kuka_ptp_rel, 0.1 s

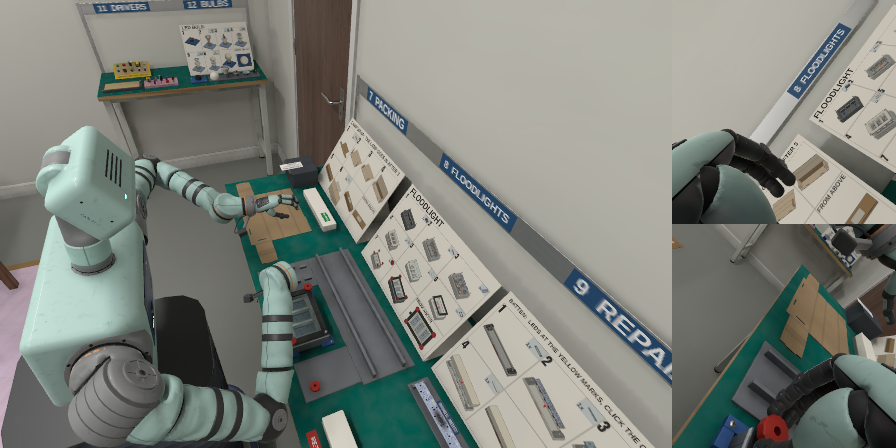R joints 47 13 -43 110 79 -102 24, 380 78 62, 0 0 -100, 18 98 0, 18, tips 13 24 104, 18 53 105, 4 55 105. L joints 13 78 -27 134 -12 -54 104, 498 293 167, 76 -1 -65, -64 17 -75, 36, tips 12 -15 104, 18 -63 105, 3 -64 105. Torso joints 225. Base. Camera 268 -573 920, 30 68 -67, 93 -38 4

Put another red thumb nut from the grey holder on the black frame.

R: GRIP(3.3)
L: GRIP(35.3)
